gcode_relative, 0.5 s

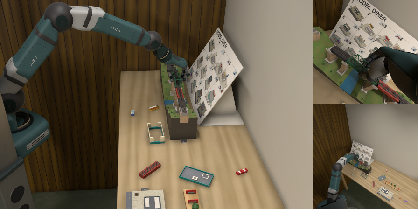R 583 -421 133, 15 10 -98, 58 -81 1, 20, tips 16 29 125, 21 64 125, 5 64 125. Base. Camera -675 -947 867, 76 37 -54, 45 -90 1

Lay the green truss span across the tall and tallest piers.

G91 G1 X-0.8 Y-0.8 Z7.6 A0.7 B2.1 C1.0 S4.9
M100 (thumb) -1.3 -0.2 -0.3
M100 (middle) -0.2 1.2 1.5
